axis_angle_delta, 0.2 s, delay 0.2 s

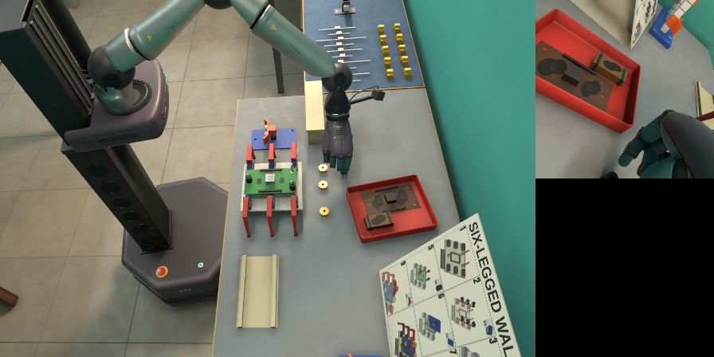R 615 -246 38, 0 0 -100, -17 -99 0, 13, tips 15 27 125, 15 67 126, 6 43 74, -10 40 66, -22 39 60. Base. Camera 426 -919 972, -2 58 -81, 98 -13 -12

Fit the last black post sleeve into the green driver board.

position: 0.1 0.1 -1.7; rotation: 0.57 -0.48 0.67 0.3; gripper: 1.3; thumb: 0.0 0.0 0.0; index: 0.0 0.0 0.0; middle: 0.0 0.0 0.0; ring: 0.0 0.0 0.0; little: 0.0 0.0 0.0
base: 0.0 0.0 0.0
